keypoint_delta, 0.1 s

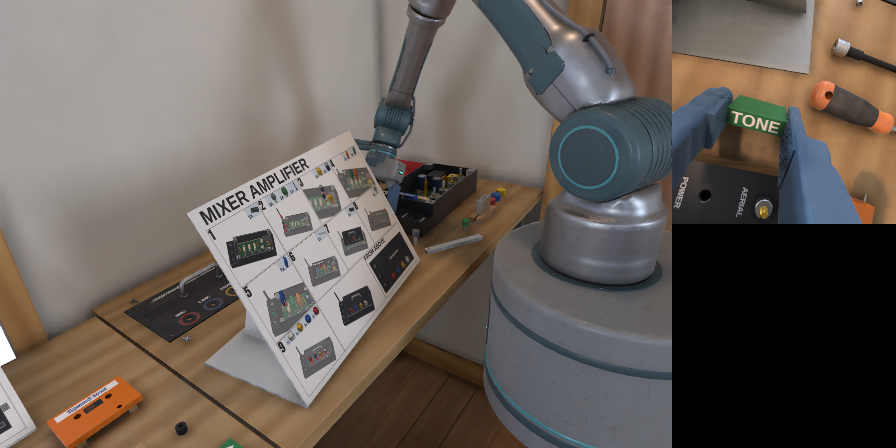R 34 445 943, -33 85 -41, -78 0 63, 49. Base. Camera 1282, -3 43 90, 100 7 0

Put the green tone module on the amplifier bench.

R500510500497500502504500497 B500500500
